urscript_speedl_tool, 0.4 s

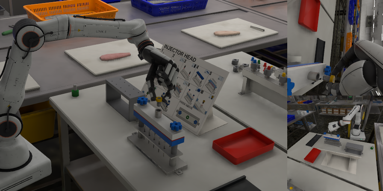R 87 714 1364, -14 67 -73, 98 -2 -21, 8, tips 22 45 176, 22 85 178, 9 64 89, -15 61 80, -31 59 72. Base. Camera 1811, 2 46 89, 100 -4 0

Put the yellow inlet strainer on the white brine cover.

speedl(in_tool([0.022, 0.000, 0.023, 0.00, 0.00, 0.00]), a=5)
rq_move(255)
set_thumb([0.000, 0.000, 0.000])
set_index([0.000, 0.000, 0.000])
set_middle([0.000, 0.000, 0.000])
set_ring([0.000, 0.000, 0.000])
set_little([0.000, 0.000, 0.000])
set_base([0.000, 0.000, 0.000])
